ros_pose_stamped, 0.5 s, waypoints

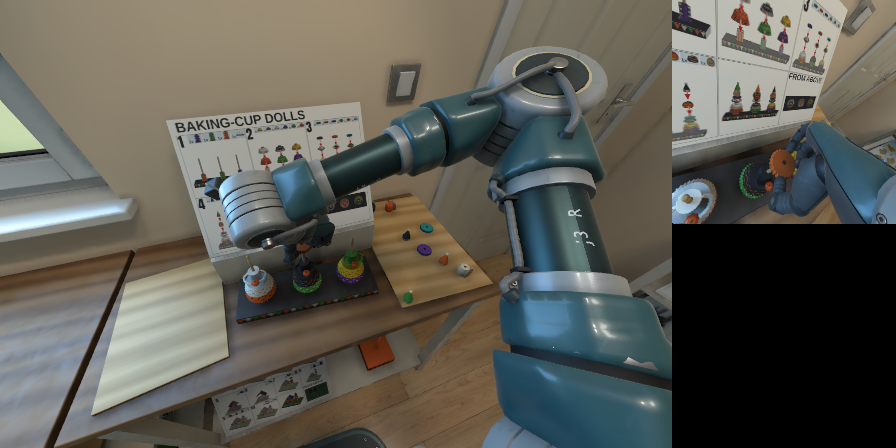R 446 -33 924, 7 7 -99, 71 -70 0, 22, tips 16 21 107, 16 72 108, 6 43 68, -10 42 60, -21 40 55. Base. Head -14 43. Camera 133 -23 1282, 71 -18 -68, -25 -97 0
pose: {position: {x: 0.4460, y: -0.0333, z: 0.9238}, orientation: {x: -0.922, y: -0.384, z: -0.046, w: 0.020}}
gripper: {position: 0.0217}
thumb: {thumb_x: 0.0161, thumb_y: 0.0211, thumb_z: 0.1067}
index: {index_x: 0.0165, index_y: 0.0722, index_z: 0.1082}
middle: {middle_x: 0.0064, middle_y: 0.0435, middle_z: 0.0678}
ring: {ring_x: -0.0103, ring_y: 0.0417, ring_z: 0.0601}
little: {little_x: -0.0211, little_y: 0.0399, little_z: 0.0547}
base: {forward: 0.0000, left: 0.0000, turn_left: 0.000}
head: {pan: -0.251, tilt: 0.752}

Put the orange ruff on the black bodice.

pose: {position: {x: 0.4458, y: -0.0324, z: 0.9103}, orientation: {x: -0.922, y: -0.384, z: -0.049, w: 0.023}}
gripper: {position: 0.0183}
thumb: {thumb_x: 0.0166, thumb_y: 0.0239, thumb_z: 0.1057}
index: {index_x: 0.0166, index_y: 0.0691, index_z: 0.1075}
middle: {middle_x: 0.0063, middle_y: 0.0434, middle_z: 0.0679}
ring: {ring_x: -0.0104, ring_y: 0.0418, ring_z: 0.0595}
little: {little_x: -0.0206, little_y: 0.0398, little_z: 0.0549}
base: {forward: 0.0000, left: 0.0000, turn_left: -0.001}
